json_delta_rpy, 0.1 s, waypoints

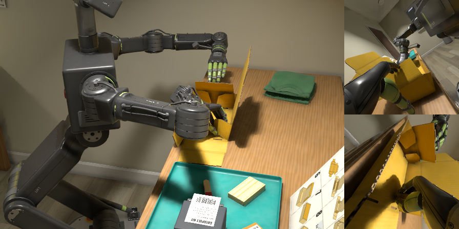R 448 -105 863, 44 -30 -85, 59 81 1, 0, tips 19 40 124, 26 53 125, 4 50 124, -12 48 120, -27 49 109. L 488 132 940, -18 -52 -84, 27 79 -55, 96, tips 15 15 122, 21 -113 121, 4 -108 123, -12 -111 120, -28 -107 100. Base. Camera 66 -1422 1732, 14 85 -50, 98 -17 -2

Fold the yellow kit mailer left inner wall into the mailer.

{"right": {"position": {"x": -5.3, "y": -0.2, "z": -12.4}, "rotation": {"roll": 0.0, "pitch": 1.7, "yaw": 0.5}, "thumb": {"thumb_x": -0.8, "thumb_y": 29.0, "thumb_z": -14.5}, "index": {"index_x": -6.6, "index_y": -16.9, "index_z": -8.1}, "middle": {"middle_x": 0.4, "middle_y": -5.2, "middle_z": -3.6}, "ring": {"ring_x": 0.3, "ring_y": -1.3, "ring_z": -0.7}, "little": {"little_x": 0.1, "little_y": -0.1, "little_z": -0.1}}, "left": {"position": {"x": -0.3, "y": -4.5, "z": -2.0}, "rotation": {"roll": 1.8, "pitch": -1.0, "yaw": -0.1}, "thumb": {"thumb_x": 0.0, "thumb_y": 0.6, "thumb_z": -0.3}, "index": {"index_x": -0.3, "index_y": -1.5, "index_z": -0.4}, "middle": {"middle_x": -0.1, "middle_y": -5.5, "middle_z": -1.2}, "ring": {"ring_x": 0.1, "ring_y": -0.5, "ring_z": -0.2}, "little": {"little_x": -0.1, "little_y": -0.7, "little_z": -0.9}}, "base": {"forward": 0.1, "left": 0.0, "turn_left": 0.0}}
